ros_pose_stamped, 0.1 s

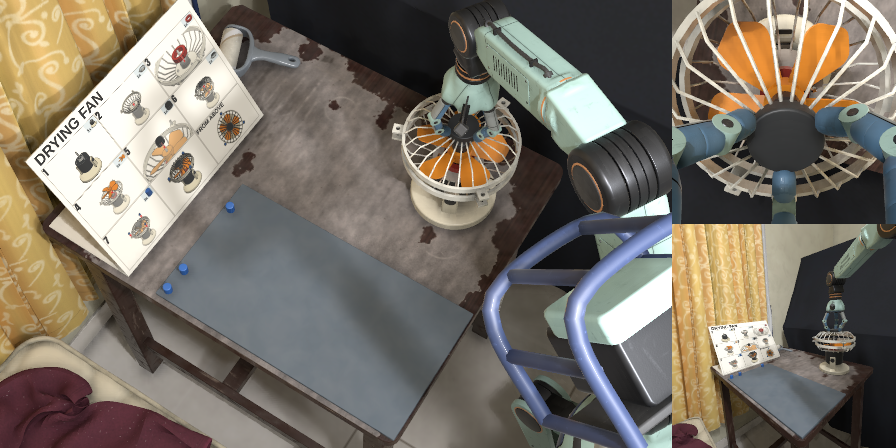R 455 -188 231, 0 0 -100, 100 -6 0, 46, tips 0 -29 146, 27 16 146, -28 16 146. Base. Camera -31 670 1664, 32 -35 -88, -76 -65 -2
pose: {position: {x: 0.4548, y: -0.1876, z: 0.2310}, orientation: {x: -0.727, y: -0.687, z: -0.001, w: 0.001}}
gripper: {position: 0.0462}
thumb: {thumb_x: 0.0000, thumb_y: -0.0295, thumb_z: 0.1458}
index: {index_x: 0.0274, index_y: 0.0160, index_z: 0.1461}
middle: {middle_x: -0.0277, middle_y: 0.0161, middle_z: 0.1461}
base: {forward: 0.0000, left: 0.0000, turn_left: 0.000}

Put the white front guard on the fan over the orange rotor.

pose: {position: {x: 0.4552, y: -0.1885, z: 0.2290}, orientation: {x: -0.727, y: -0.687, z: -0.001, w: 0.002}}
gripper: {position: 0.0313}
thumb: {thumb_x: 0.0000, thumb_y: -0.0149, thumb_z: 0.1405}
index: {index_x: 0.0065, index_y: 0.0057, index_z: 0.1372}
middle: {middle_x: -0.0067, middle_y: 0.0058, middle_z: 0.1380}
base: {forward: -0.0001, left: -0.0001, turn_left: 0.000}
